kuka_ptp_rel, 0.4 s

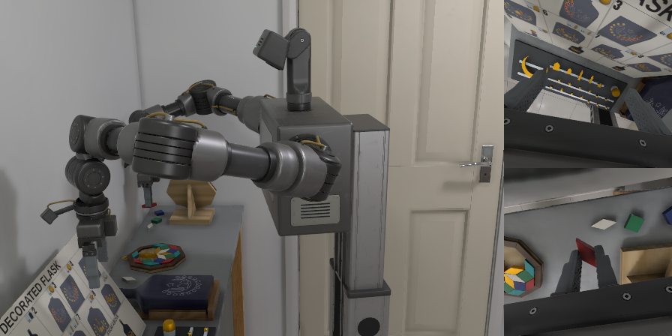R joints 101 61 -118 89 -72 6 122, 493 -518 117, 0 0 -100, -9 -100 0, 20. L joints 114 37 -108 100 -83 19 151, 531 292 269, 0 0 -100, 0 -100 0, 110. Torso joints 807. Base. Camera 309 1408 814, -9 -95 -29, -99 10 -3

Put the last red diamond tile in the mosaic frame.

R: PTP_REL {A1 -3.88, A2 -5.14, A3 2.59, A4 7.62, A5 1.52, A6 -4.02, A7 5.52}
R: GRIP(14.7)
L: PTP_REL {A1 -0.21, A2 0.12, A3 0.00, A4 0.26, A5 0.17, A6 -0.26, A7 0.19}
SET_torso({t1 2.4})
